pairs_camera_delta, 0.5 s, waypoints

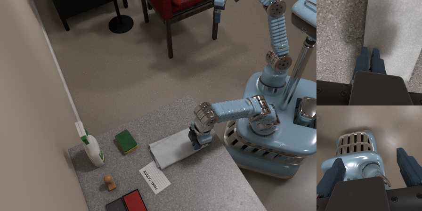R 333 -494 1748, 10 54 84, 34 -81 48, 94. L 161 166 1348, -6 59 81, -38 -76 53, 8. Camera 2188, -10 -54 -84

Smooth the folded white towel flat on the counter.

R: position x=+0 y=+0 z=+0 rotation rx=+0.0 ry=-0.1 rz=+0.0 | L: position x=+1 y=+8 z=+12 rotation rx=+0.8 ry=+1.5 rz=-1.1 grip=+1
